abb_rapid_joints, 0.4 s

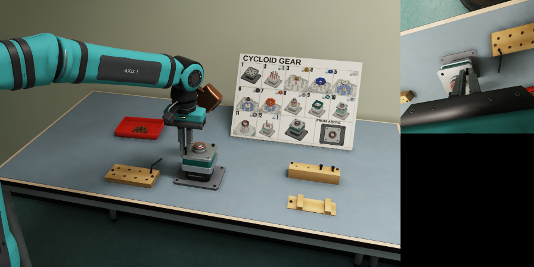R joints 38 0 110 0 70 -32, 512 -355 125, 0 0 -100, 11 99 0, 9. Camera -499 -557 749, 86 14 -49, 15 -99 -1
MoveAbsJ [38.2,-0.4,110.2,0.2,70.3,-32.1], vmax, fine, tool0;
g_MoveTo 9.0;

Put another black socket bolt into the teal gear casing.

MoveAbsJ [38.2,-0.1,111.1,0.2,69.0,-32.1], vmax, fine, tool0;
g_MoveTo 0.0;
